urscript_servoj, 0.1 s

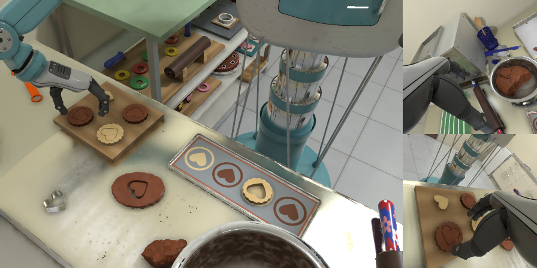R joints 23 52 -15 58 87 -101 -124, 332 -478 58, -4 2 -100, -29 96 3, 66, tips 15 6 124, 21 87 125, 4 88 125. L joints 79 9 -50 101 37 -115 59, 512 38 407, 0 0 -100, -100 0 0, 96, tips 15 12 123, 21 -106 124, 4 -106 125. Torso joints 360. Base. Camera 848 -120 640, -65 -12 -75, -21 98 3
servoj([0.3979, 0.9132, -0.2616, 1.0094, 1.5124, -1.7581, -2.1641]) # right
rq_move(80) # right
set_thumb([0.015, 0.006, 0.124]) # right
set_index([0.021, 0.087, 0.125]) # right
set_middle([0.004, 0.088, 0.125]) # right
servoj([1.3747, 0.1638, -0.8735, 1.7545, 0.6426, -2.0080, 1.0237]) # left
rq_move(0) # left
set_thumb([0.015, 0.012, 0.123]) # left
set_index([0.021, -0.106, 0.124]) # left
set_middle([0.004, -0.106, 0.125]) # left
set_torso([0.360])
set_base([0.000, 0.000, 0.0000])

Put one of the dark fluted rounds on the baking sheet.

servoj([0.4059, 0.9195, -0.2696, 0.9591, 1.4949, -1.7476, -2.2588]) # right
set_middle([0.004, 0.087, 0.126]) # right
